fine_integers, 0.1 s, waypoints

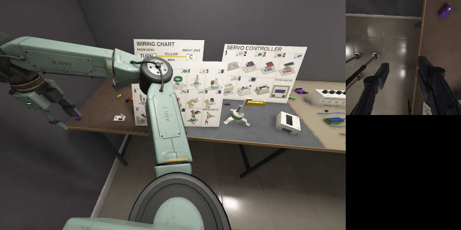R 475 434 139, 0 0 -100, 100 5 0, 51. Base. Camera 234 9 479, 66 7 -75, 10 -99 0
47490,43435,13858,21678,22683,-35,5051,0,0,0

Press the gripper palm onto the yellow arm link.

49373,42018,13139,21672,22670,52,5051,0,-10,0
